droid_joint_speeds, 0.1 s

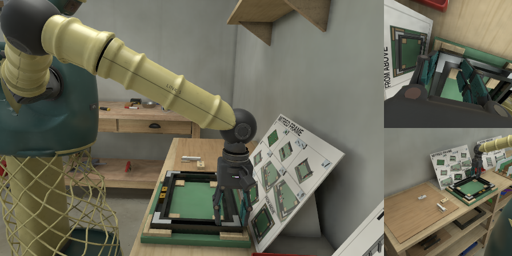R joints 119 46 33 78 -59 -63 -82, 843 -506 923, 0 0 -100, -99 -11 0, 55. Torso joints 656. Camera 814 -1078 1294, -13 96 -25, 99 14 3

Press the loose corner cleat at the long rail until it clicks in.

[0.00, 0.00, 0.00, -0.01, 0.01, -0.01, -0.01, 0.45, 0.000]
